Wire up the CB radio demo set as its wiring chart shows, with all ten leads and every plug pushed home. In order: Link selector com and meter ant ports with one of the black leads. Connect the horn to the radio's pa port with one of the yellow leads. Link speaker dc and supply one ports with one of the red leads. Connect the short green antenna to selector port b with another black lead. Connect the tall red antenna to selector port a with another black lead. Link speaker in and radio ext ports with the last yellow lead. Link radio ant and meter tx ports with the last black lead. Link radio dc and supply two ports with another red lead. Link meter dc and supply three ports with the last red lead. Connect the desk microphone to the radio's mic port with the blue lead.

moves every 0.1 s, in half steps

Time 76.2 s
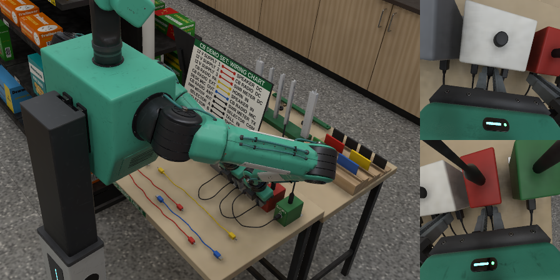C537 R574824582520594528565509424014e592709505 L556824604530594516564492424014e470730641

R512498514
R505498507 L507498508
R498498501 L500498500
R496498500 L497498499
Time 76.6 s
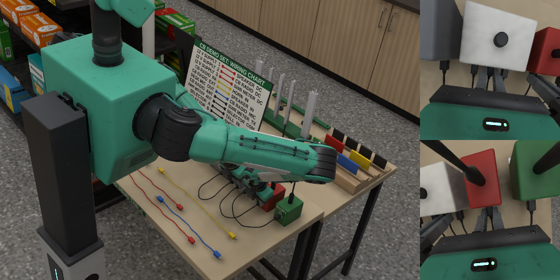C537 R574824582520594528565509424014e592710504 L556824604531594516564492424014e470730641

R496498500501500497500
hold
hold
R496498502500500500514 L500498500502500499514
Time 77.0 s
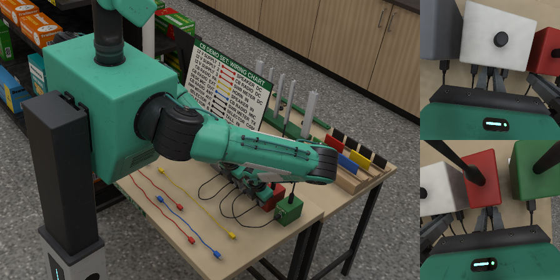C537 R574824582521594528565509424014e592710504 L556824604531594516564492424014e470730641

R496498502500500500511 L500498500502500499511
R497498499
hold
R495484498 L495484498
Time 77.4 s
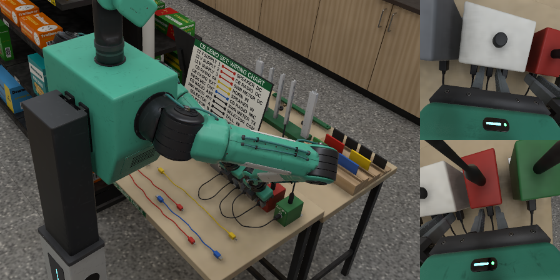C537 R574824582521594528565509424025e592710504 L556824604531593517564492424025e470730641

R492458497 L491460495
R493448488500504500500 L484450498499496498500
R495456472499514498500 L476458504500488500500
R499470451499526498500 L468470507501478502500
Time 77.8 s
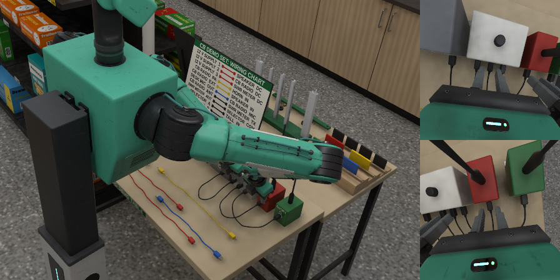C537 R573816579522594527561509421025e594705499 L553816604531593518567492427025e469726645

R502478432499534498500e506494450 L461478505501472502500
R505486416497538499500 L455484501501468502500
R504492414497538499500 L455490497501468502500
R503496412497540499500 L457496496503466501500e483522496
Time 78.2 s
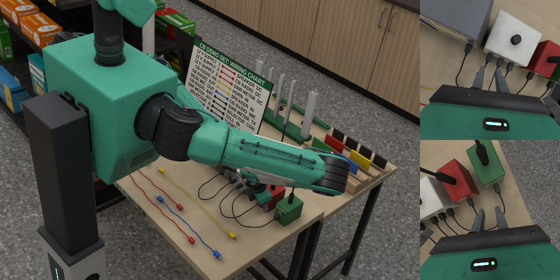C537 R575812562529594519538507408025e594705486 L545812604525594525582493443025e466727647

R504500414497540499500 L459500495503466501500
R503502419497538499504 L460502492501468502504
R503502419497538499500 L463502494501468502500
R503502419497540499500 L462504492501468502500
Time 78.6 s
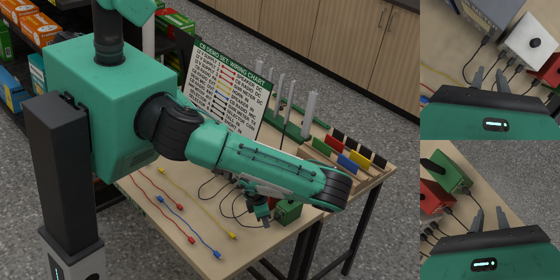C537 R576813544534594508509506401029e593706473 L537813603517594531594495466029e463732646

R503502423498540501500 L463502489501468502500
R501502424498540501500 L465502488501466502500
R502500426497538499500e492492460 L466502486501468502500
R500502426497538499500 L467502483501468502500
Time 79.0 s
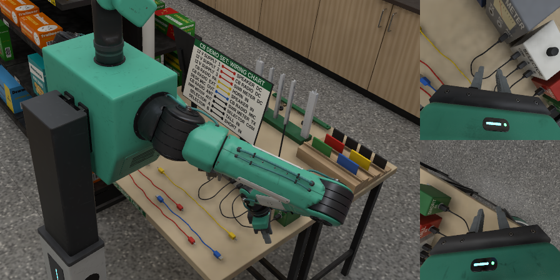C537 R577814527534594497479504402029e591705463 L530813600507594534599496490029e461736643

R500502431498540501500 L469502482499468503500
R498502432496540502500 L470502480499466503500
R497504434496538502500 L471504477501466502500
R495506439498538501500 L474506474500468500500
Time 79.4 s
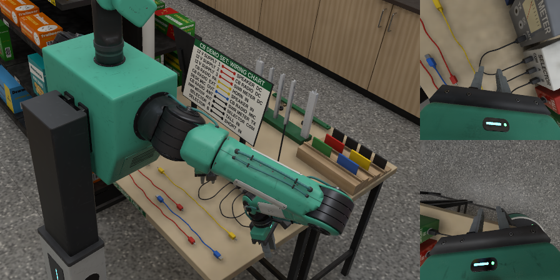C537 R577814512531594485452502413029e588704454 L523814596497594535599498515029e460741640

R493506440498540501500 L475506471498468501500e508510484
R493506445498540501500 L476506473499468503500e514504486
R491508452498538501500 L479508474499468503500e513504484
R492508460498536501500 L482508477499468503500e514500486
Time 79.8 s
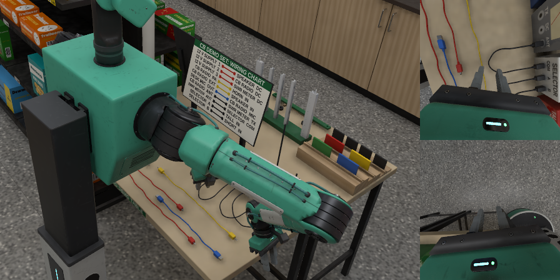C537 R576817500524594476428501431029e586703448 L519816590488594532592499538029e461743636

R492506471498534501500 L487508479500472500500e514500486
R492504481498526501500 L492506486500480500500e508504488
hold
R497498499500502500500
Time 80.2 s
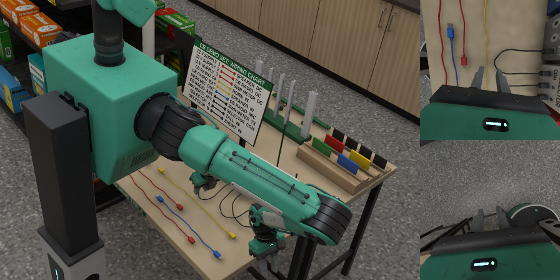C537 R575818496519594471417500445029e585703447 L517818587482594530585500552029e463744634

L497498499500500500500
hold
B500503501
B502514506
